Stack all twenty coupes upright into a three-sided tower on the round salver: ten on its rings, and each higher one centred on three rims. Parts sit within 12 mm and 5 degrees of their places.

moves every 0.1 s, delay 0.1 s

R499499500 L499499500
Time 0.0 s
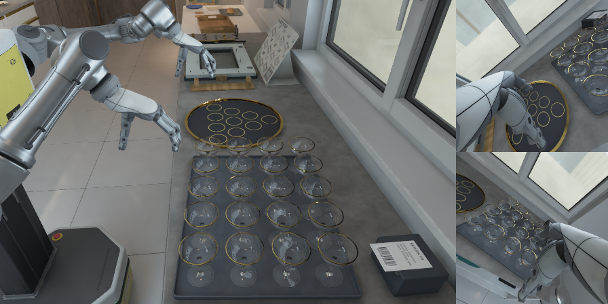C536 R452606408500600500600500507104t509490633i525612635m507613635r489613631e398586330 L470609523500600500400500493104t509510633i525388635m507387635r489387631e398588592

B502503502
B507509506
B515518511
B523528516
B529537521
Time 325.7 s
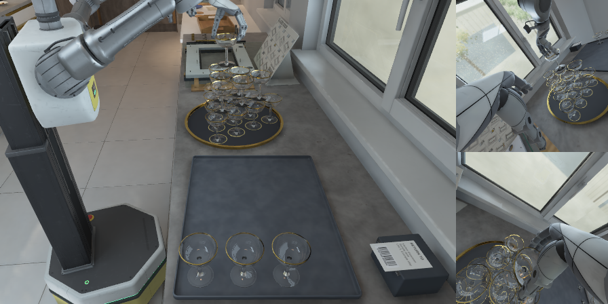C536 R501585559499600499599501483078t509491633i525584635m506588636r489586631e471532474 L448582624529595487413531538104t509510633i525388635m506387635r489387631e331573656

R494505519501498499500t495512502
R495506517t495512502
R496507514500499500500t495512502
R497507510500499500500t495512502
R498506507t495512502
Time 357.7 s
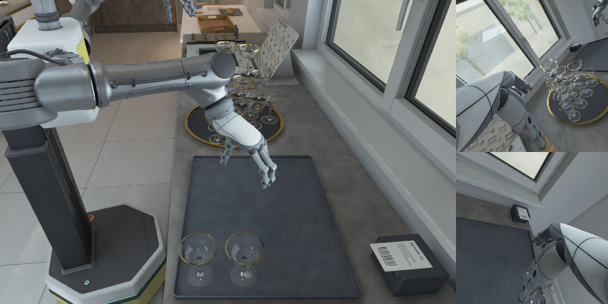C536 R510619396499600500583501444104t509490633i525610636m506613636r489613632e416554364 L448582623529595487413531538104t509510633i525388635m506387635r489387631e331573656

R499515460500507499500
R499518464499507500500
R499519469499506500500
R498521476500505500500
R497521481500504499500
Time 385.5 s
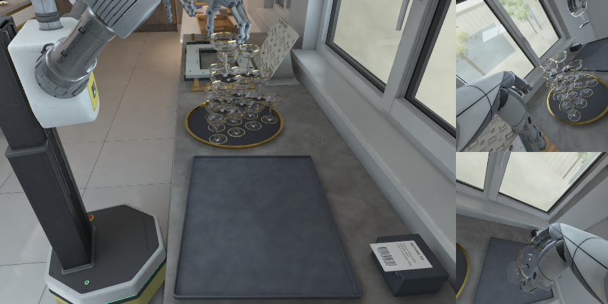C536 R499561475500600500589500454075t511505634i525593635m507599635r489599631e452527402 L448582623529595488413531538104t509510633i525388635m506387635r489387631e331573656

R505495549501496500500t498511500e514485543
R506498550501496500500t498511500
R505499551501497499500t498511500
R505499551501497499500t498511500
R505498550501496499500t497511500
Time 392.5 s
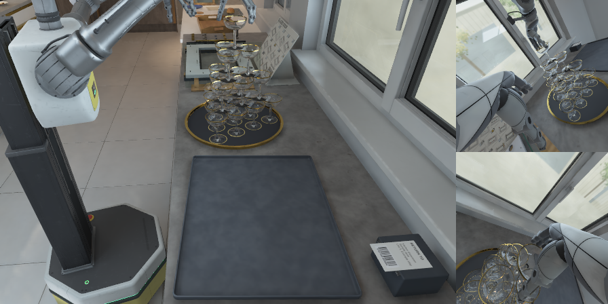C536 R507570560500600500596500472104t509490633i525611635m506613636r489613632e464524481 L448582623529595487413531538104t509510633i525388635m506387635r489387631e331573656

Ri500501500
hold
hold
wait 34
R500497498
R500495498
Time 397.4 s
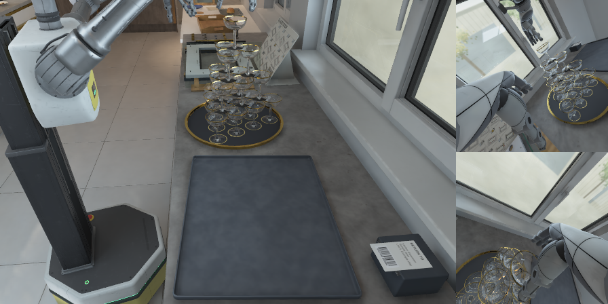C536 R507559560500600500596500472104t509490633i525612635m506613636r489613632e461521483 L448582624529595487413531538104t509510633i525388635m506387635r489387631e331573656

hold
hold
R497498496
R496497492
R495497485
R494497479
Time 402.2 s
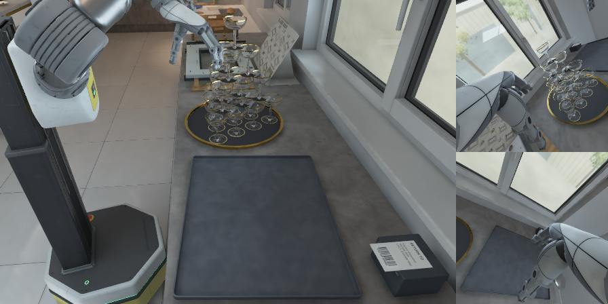C536 R478573455499600500596501473104t509490633i525612635m506613636r489613632e434538378 L448582623529595487413531538104t509510633i525388635m506387635r489387631e331573656

hold
hold
hold
hold
hold
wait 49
done
